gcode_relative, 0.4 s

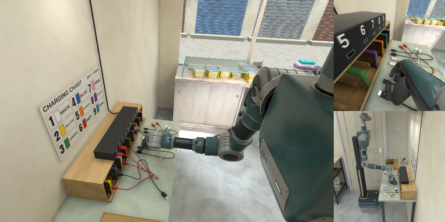R 502 -453 10, 53 -2 -85, -10 -99 -3, 10, tips 18 29 106, 17 65 108, 6 43 74, -10 40 66, -21 39 59. Base. Camera 291 280 731, 9 -84 -54, -99 -12 3

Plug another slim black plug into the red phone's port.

G91 G1 X4.6 Y-3.5 Z-9.2 A0.5 B-0.1 C0.3 S9.7
